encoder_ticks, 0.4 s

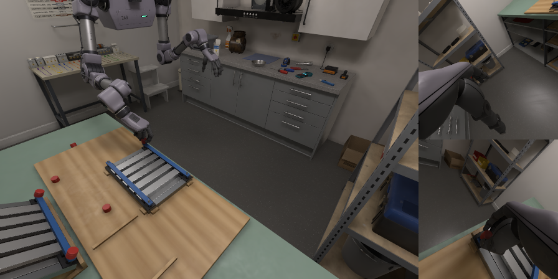R joints 12 18 85 37 -66 -35, 533 -337 78, 0 0 -100, 87 50 0, 18, tips 16 31 124, 22 63 125, 5 65 125, -12 43 56, -28 40 51. L joints -5 -4 131 -3 -89 -2, 410 260 214, 0 0 -100, -100 0 0, 96, tips 15 12 123, 26 -105 124, 5 -106 125, -16 -106 122, -40 -102 103. Torso joints 655. Base. Camera 1247 -706 634, -52 61 -60, 75 66 2
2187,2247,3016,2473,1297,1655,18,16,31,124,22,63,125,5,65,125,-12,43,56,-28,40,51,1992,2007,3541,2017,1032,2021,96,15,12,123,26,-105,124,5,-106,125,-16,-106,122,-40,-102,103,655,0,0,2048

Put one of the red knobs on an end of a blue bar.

2164,2212,3031,2352,1347,1810,4,18,44,120,22,57,124,5,59,123,-12,43,56,-27,40,51,1992,2007,3541,2018,1032,2021,96,15,12,123,26,-105,124,5,-106,125,-16,-106,122,-40,-102,103,655,0,0,2048
